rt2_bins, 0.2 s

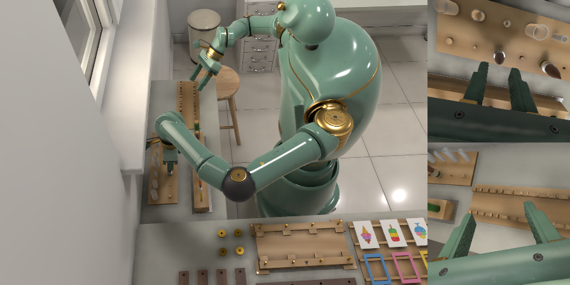R 481 -184 876, 57 34 -75, 34 -92 -16, 66. L 588 162 834, 10 0 -99, 0 -100 0, 29. Base. Camera 483 788 1809, -4 -58 -81, -100 7 0

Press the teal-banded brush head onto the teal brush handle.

0 128 128 128 128 128 128 101 128 128 128 128 128 128 188 128 128 128
